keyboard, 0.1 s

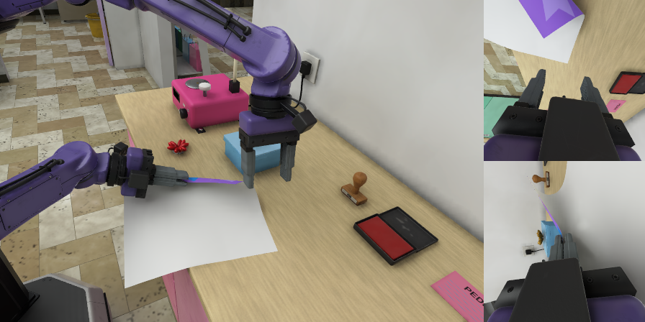R -105 463 535, 91 32 25, -23 92 -33, 6. L 72 366 442, 7 98 -19, 94 0 34, 64. Camera 517, 4 60 80, 100 -7 0

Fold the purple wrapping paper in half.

R> a1 w3 x5 L> f4 x3
